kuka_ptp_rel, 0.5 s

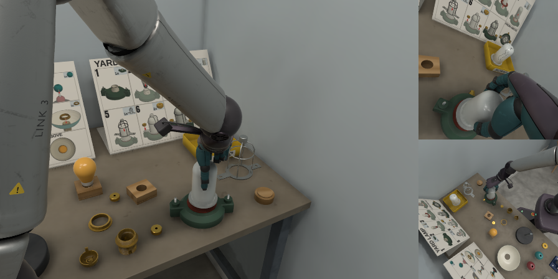R joints 7 23 -5 111 59 30 -89, 533 -4 117, 0 0 -100, 87 50 0, 51, tips 16 9 125, 24 76 126, 6 76 125, -10 43 56, -22 42 51. Torso joints 586. Camera 6 -278 558, 77 39 -50, 48 -87 6

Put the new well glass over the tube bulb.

PTP_REL {A1 0.52, A2 0.66, A3 0.65, A4 0.29, A5 1.21, A6 -0.66, A7 -1.48}
GRIP(36.6)
